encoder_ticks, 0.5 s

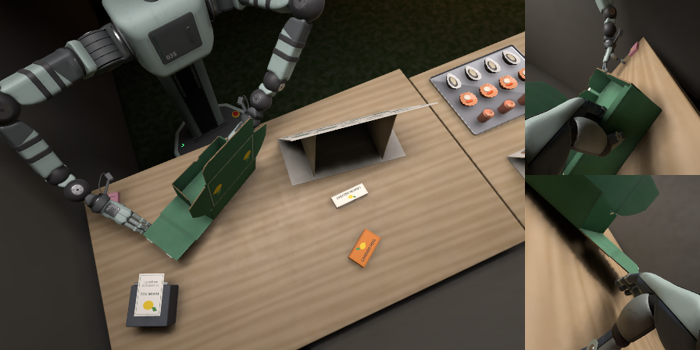R joints 137 61 -24 101 -35 -9 -83, 452 -418 810, 25 13 -96, 86 43 28, 81, tips 13 -17 100, 18 96 100, 3 97 101, -10 97 98. L joints 108 26 35 116 -13 8 -90, 425 -14 830, 12 -28 -95, -26 92 -30, 3, tips 13 -35 103, 19 -51 105, 4 -50 104, -10 -49 101. Torso joints 685. Base. Camera 883 -129 1732, -33 15 -93, 54 84 -6
3609,2746,1780,3192,1647,1949,1103,81,13,-17,100,18,96,100,3,97,101,-10,97,98,3278,2345,2448,3366,1895,2143,1022,3,13,-35,103,19,-51,105,4,-50,104,-10,-49,101,685,0,0,2048

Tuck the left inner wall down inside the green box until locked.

3547,2751,1864,3159,1673,1952,1113,81,13,-31,89,18,110,89,3,111,90,-10,111,88,3269,2343,2446,3360,1893,2142,1017,0,12,-62,88,16,-29,94,4,-42,101,-9,-44,99,687,0,0,2048
